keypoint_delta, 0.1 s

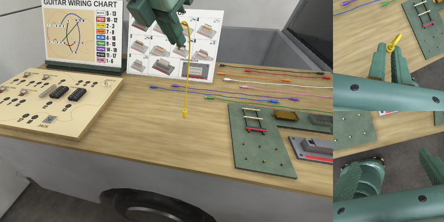R 342 202 174, 16 98 13, 97 -13 -20, 89. L 21 114 352, 42 82 39, 68 0 -73, 10. Base. Head 12 42. Camera 407, 0 67 74, 100 0 0

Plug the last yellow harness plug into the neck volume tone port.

R478517526515496519504491527 L500500500493500507507500493 B500500500
